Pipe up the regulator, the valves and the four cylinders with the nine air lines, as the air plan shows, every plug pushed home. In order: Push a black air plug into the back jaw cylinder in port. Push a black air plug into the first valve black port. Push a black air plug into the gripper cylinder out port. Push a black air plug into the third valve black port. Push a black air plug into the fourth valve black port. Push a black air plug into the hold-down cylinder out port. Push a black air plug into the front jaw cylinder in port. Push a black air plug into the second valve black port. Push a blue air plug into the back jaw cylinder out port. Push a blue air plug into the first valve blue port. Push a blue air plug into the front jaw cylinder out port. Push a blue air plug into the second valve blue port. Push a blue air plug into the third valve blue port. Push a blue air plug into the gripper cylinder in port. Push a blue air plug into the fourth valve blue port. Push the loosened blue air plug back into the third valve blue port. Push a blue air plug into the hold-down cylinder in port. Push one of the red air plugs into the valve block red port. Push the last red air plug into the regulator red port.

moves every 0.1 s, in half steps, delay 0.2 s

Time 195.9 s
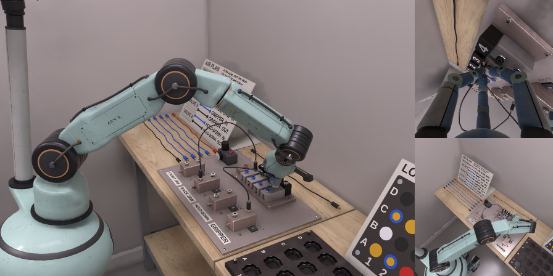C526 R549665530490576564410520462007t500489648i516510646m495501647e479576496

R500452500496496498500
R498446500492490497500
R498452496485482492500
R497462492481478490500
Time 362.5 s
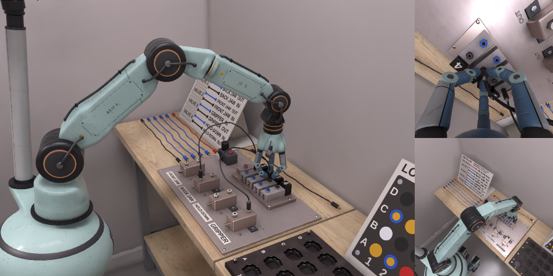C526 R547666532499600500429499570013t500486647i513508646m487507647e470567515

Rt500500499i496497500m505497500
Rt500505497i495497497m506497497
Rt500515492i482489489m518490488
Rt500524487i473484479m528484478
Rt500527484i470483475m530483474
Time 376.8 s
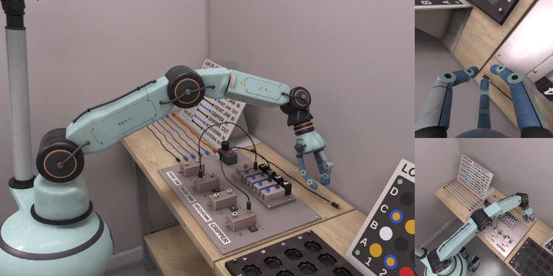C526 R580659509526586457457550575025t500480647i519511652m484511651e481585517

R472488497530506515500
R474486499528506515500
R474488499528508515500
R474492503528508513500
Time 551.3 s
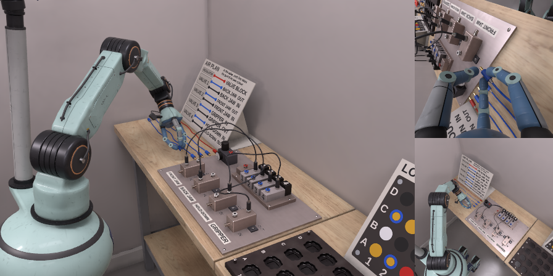C526 R472666593529572436470570565015t500481647i512506648m487507648e432572565

R496458468517502508500
R494460464517502508500
R494464464517500508500
R494466462517500508500
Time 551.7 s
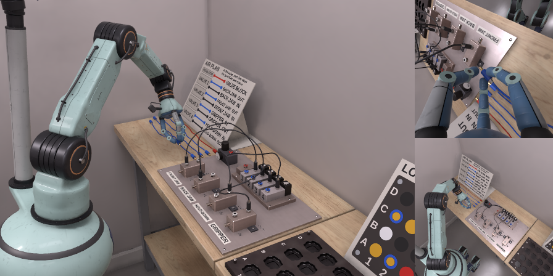C526 R471659588524580445468560573015t500481647i512506648m487507648e431559553

R493468458517500508500
R493470458517500508500
R495472458517502508500
R499474456519502508500
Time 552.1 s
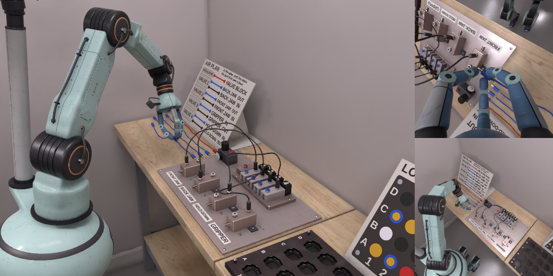C526 R469652579519588456465548580013t500481647i510506648m489507648e428547539

R503476451519500508500
R504476449519500508500
R507478451521502510500
R509480453521502510500
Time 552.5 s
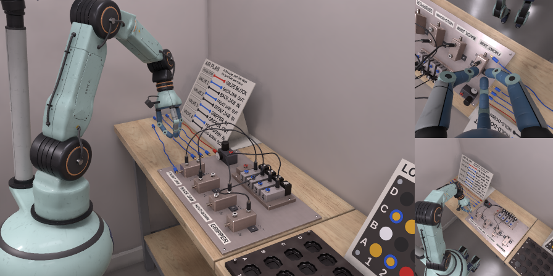C526 R469647570514594469463534586012t500481647i510506647m490507647e424540524

R513482452521502510500
R515484452521502508500
R514486450521504508500
R518490450519504510500
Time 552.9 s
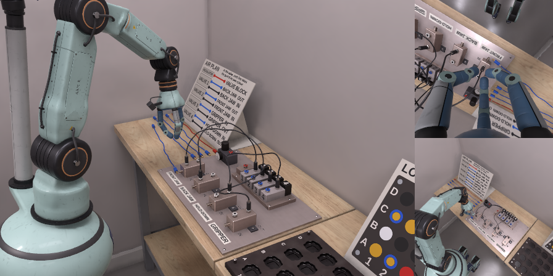C526 R471643560506599485462517591012t500481647i510506647m490507647e419535512

R523492451519502510500
R527496455521504508500
R529500456521506506500
R529502456519508506500
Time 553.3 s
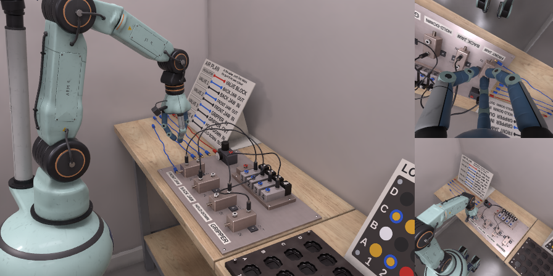C526 R475641550499600500464500593012t500481647i510506647m490507647e415533506

R529502456519508506500
R531502456519508506500
R530502458519508506500
R528502461519508506500
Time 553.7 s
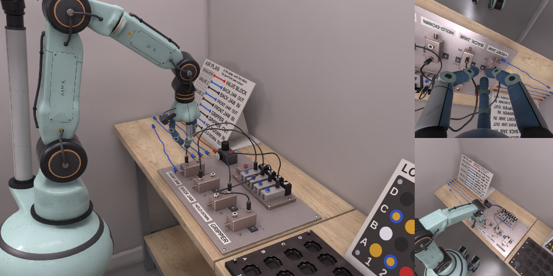C526 R482641541495599516470484594012t500481647i510506647m490507647e416533505

R528500463521510506500
R525502471521510506500
R526506483521510506500
R536512494523510503500
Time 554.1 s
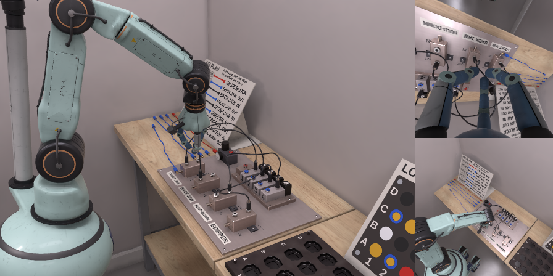C526 R488641533492595531477468592012t500481647i509506647m490507647e421534505

R543518503523508503500
R543522509521508504500
R542524511521508504500
R534526516520508502500
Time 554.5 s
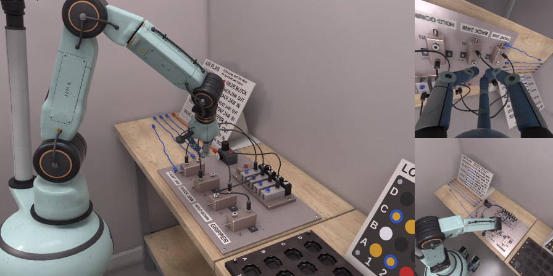C526 R496644533491588547484452587012t500481647i509506647m490507647e432538504

R524532519522508502500
R515536523522506500500
R505540524520504498500
R498546520518504498500
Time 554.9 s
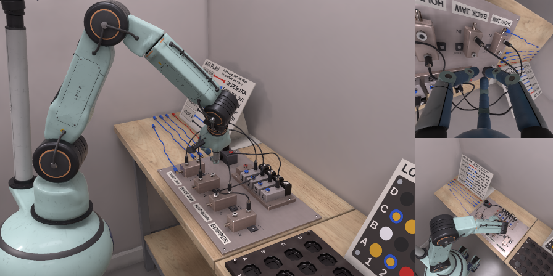C526 R503651537492578562490438578012t500481647i509506647m490507647e443543503

R498548514516502498500
R499540506510502499500
R498528502
R500514500
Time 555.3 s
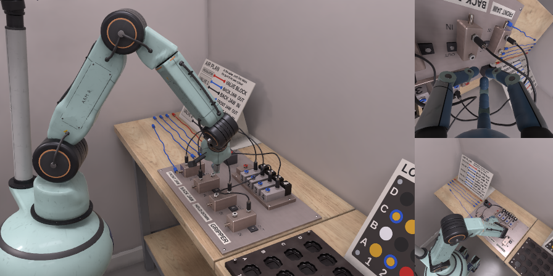C526 R502659541494571570491430571012t500481647i509506647m490507647e452548502

hold
hold
hold
hold
hold
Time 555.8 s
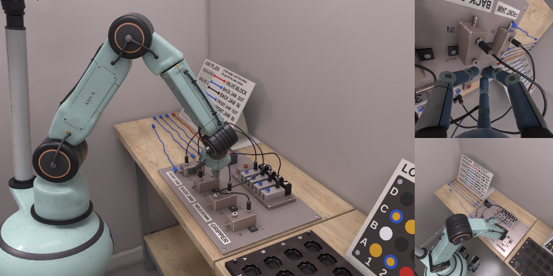C526 R503662541495571570491430570012t500481647i509506647m490507647e453548502

hold
R500484500i507503499m494503499
R500464498496498500500
R498448486486498502500
R495440476478496500500
R487444473472494499500
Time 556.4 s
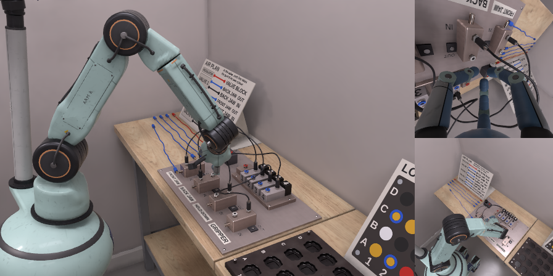C526 R502655540494574567491433573020t500481647i515509646m485509646e447545503

R475450475470492499500m499500500
R459458478470490497500
R448464482472488497500
R449476494472488497500
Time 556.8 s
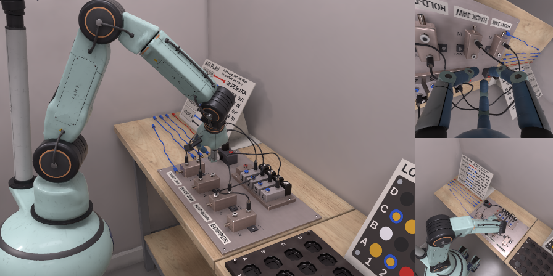C526 R497644533492587549486450585021t500481647i516509646m484509646e432538504

R454484505469488495500
R464492520469490493500
R467498532469492493500
R468500542471492491500
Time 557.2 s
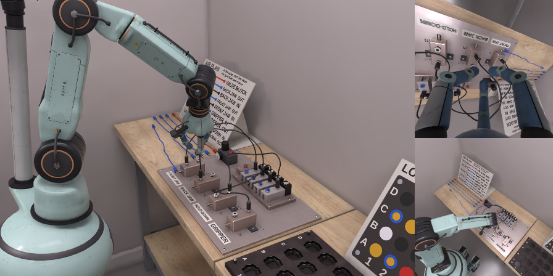C526 R487641534493596528477471593022t500481647i516509646m484509646e419534505

R467500550471492491500
R466502552471492491500
R464504552471494491500
R465506550471494493500
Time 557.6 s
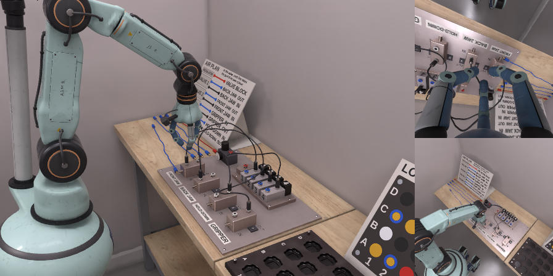C526 R479641544500600503469497595022t500481647i516509646m484509646e415533505

R471508548471496493500
R478512551471498491500
R480518555471498489500
R478526557471498489500
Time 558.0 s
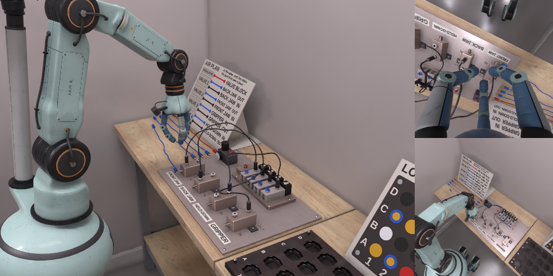C526 R473643555507598481467520592022t500481647i516509646m484509646e419535511

R478532557471500489500
R480538553471500489500
R483542548471498491500
R490544539471498489500
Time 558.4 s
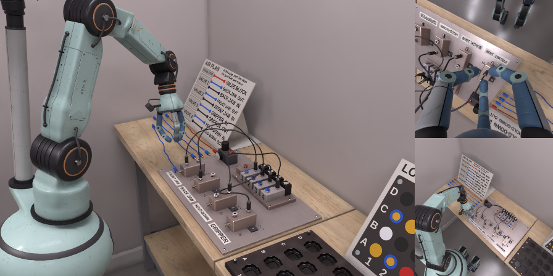C526 R469649565514591462469541586022t500481647i516509646m484509646e426541528

R493546531471498489500
R499552524471500489500
R504558518473500489500
R503566512473500489500
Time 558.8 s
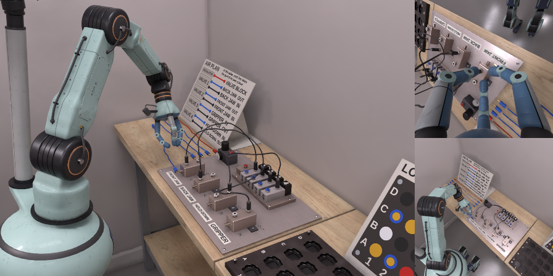C526 R468659571521579442472561574022t500481647i516509646m484509646e430553546

R499568510475500491500
R499558506481500494500
R500540502492498497500
R500520500498498498500
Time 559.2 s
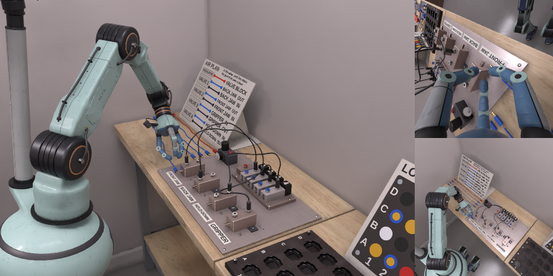C526 R469672573525566429477575562022t500481647i516509646m484509646e433568561

hold
R500500500500500500500
R500500500
hold
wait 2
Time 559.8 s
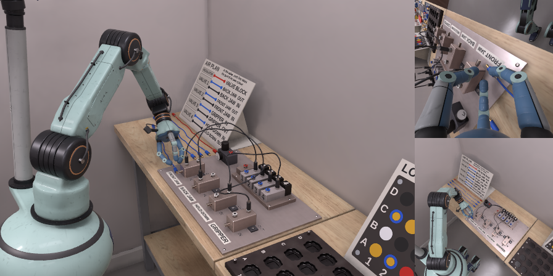C526 R469674573526565428477576561022t500481647i516509646m484509646e433570563

R500504496500504500500
R501510490500506500500
R503514490498508498500
R503514492498508498500
R502514498500506500500
R500514500500504500500
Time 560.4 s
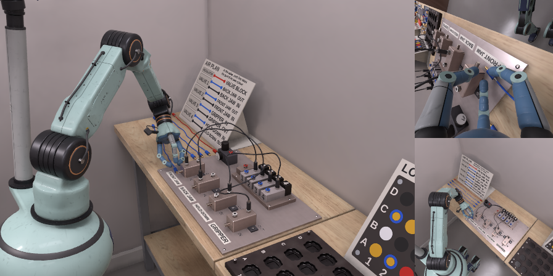C526 R469677572523564427481577561022t500481647i516509646m484509646e435572563

R500514500
R500514500
R500510500
R500506500
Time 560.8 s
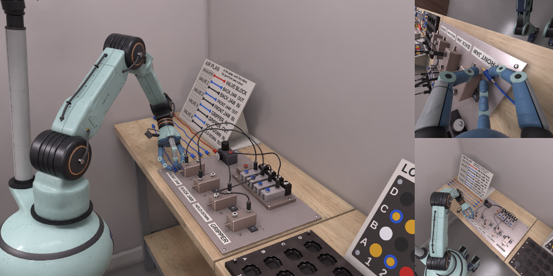C526 R469680571522564426482577561022t500481647i516509646m484509646e436574565

hold
R500502500
Ri500501501
Rm500501501
Ri500502501m500502501
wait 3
Ri501503501m499503501
hold
hold
Ri493497501m507497501
hold
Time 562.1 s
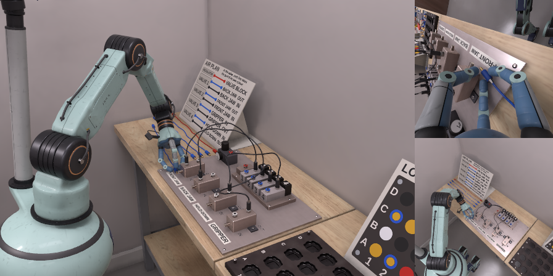C526 R469681571522564426482577561021t500481647i516509647m484509647e436575565

hold
Ri497501500m503501500
Ri497502500m503502500
hold
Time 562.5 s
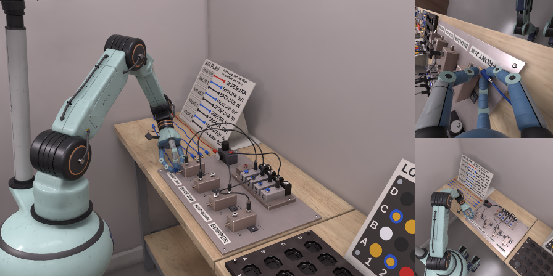C526 R469681571522564426482577561015t500481647i513506649m487506649e436575565

R500502500
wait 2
R500498500
R500494500
R500490498
R498486498
R496484500
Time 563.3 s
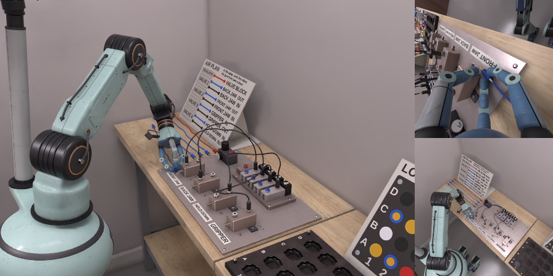C526 R469680571522564426482577561016t500481647i513508649m487508649e436574564

R494482501
R492482499
R492482499
hold
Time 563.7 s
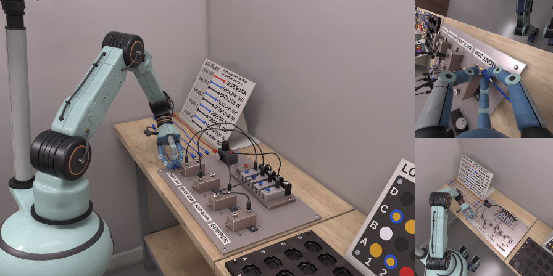C526 R468676571522564426482577561017t500481647i513508649m487508649e435571563

hold
hold
hold
R500492496502500500500
R497482494504500502500
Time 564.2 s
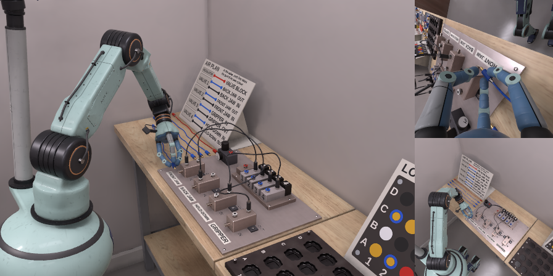C526 R467675571522564426482577561017t500481647i513508649m487508649e434570563

R497474490504500504500
R498468486506498503500
R500468484508498501500
R502468480508498501500
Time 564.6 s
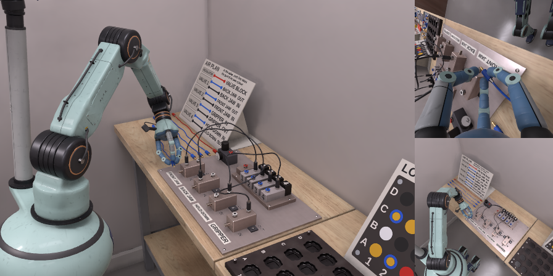C526 R467671570521566428481575563017t500481647i513508649m487508649e433564558

R502470478508500503500
R503472477506500503500
R505474475508498503500
R507474473508498503500
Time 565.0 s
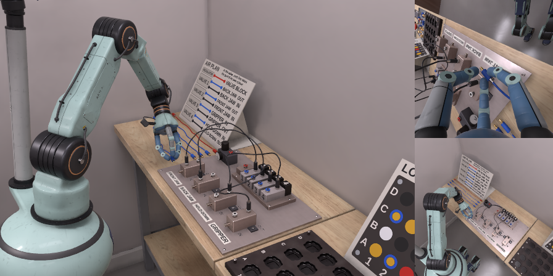C526 R467664565521571433479570568017t500481647i513508649m487508649e432557550

R509476471508500503500
R511478471508500503500
R511480473508500503500
R511478473506500503500
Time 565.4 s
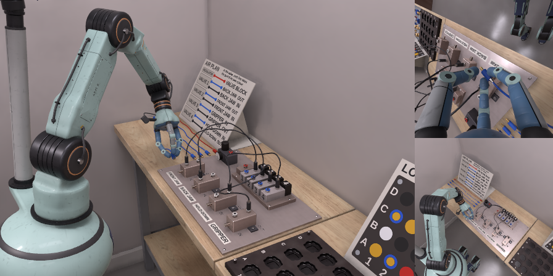C526 R469659560520576438477565572017t500481647i513508649m487508649e430550541

R513480470506498503500
R513482470508498503500
R513482470510500503500
R513482472510500503500
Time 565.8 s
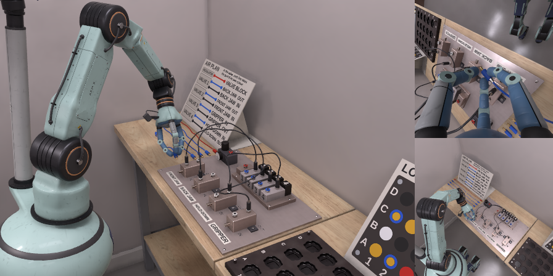C526 R472654553518580443474559576017t500481647i513508649m487508649e429545533

R508488483
hold
R500500500
hold
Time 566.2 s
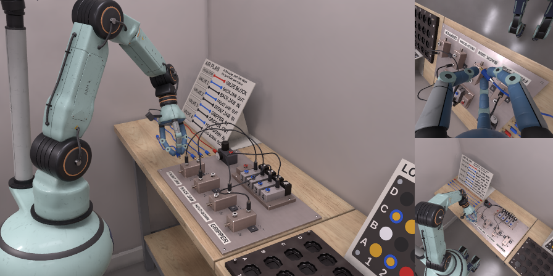C526 R473652549517583447474555579017t500481647i513508649m487508649e427542527

hold
hold
hold
hold
hold
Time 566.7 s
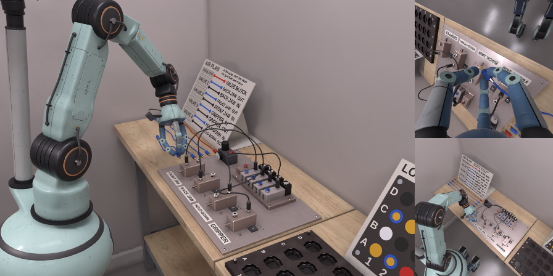C526 R473652549517583447474556579017t500481647i513508649m487508649e427542528

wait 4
R509492487508500503500
R515486474517500504500
R517482468521502506500
R517482470521502506500
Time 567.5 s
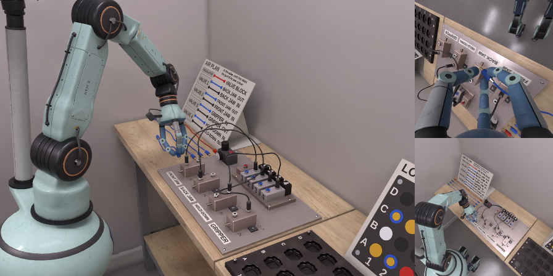C526 R475650546516586452473550582017t500481647i513508649m487508649e426540523

R517482472519500506500
R517482470519500506500
R515484470519502506500
R515486470521502506500
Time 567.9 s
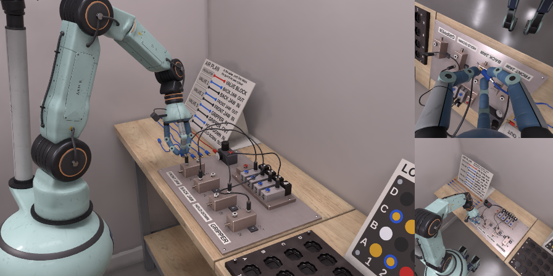C526 R478647541511592464471538588017t500481647i513508649m487508649e422536514

R515488474521500506500
R515490476521502506500
R514492480521502506500
R514494482523502507500
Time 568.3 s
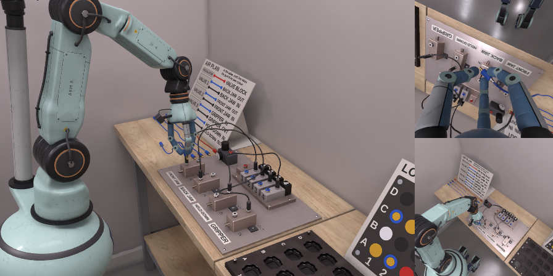C526 R481645535507597478471523593017t500481647i513508649m487508649e418534508

R514496484523504507500
R515496486521504506500
R515496488521504506500
R517494490521504506500
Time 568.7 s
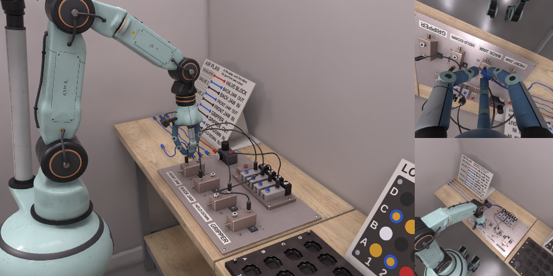C526 R484643532501600497473503596014t500481647i510508649m489508649e416533506

R517496492521502506500
R517498492523502505500
R517500494523504505500
R518500496523504505500
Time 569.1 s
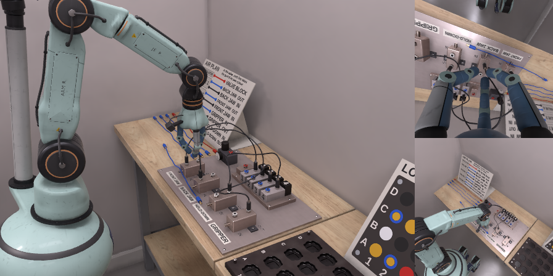C526 R487642531497599511475489596014t500481647i510508649m490508649e419534505

R518502500523504505500
R518502502521506504500
R521506504521506504500
R525510505523506503500
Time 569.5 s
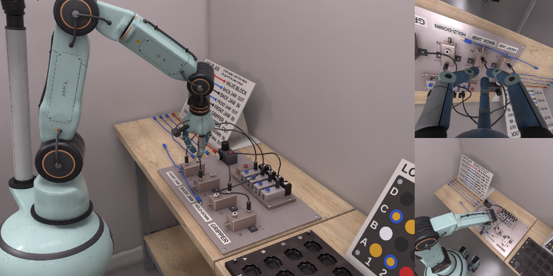C526 R492643531493595529479470593014t500481647i510508649m490508649e423535505

R529514507523506503500
R527512507521506504500
R517506504512504503500
hold
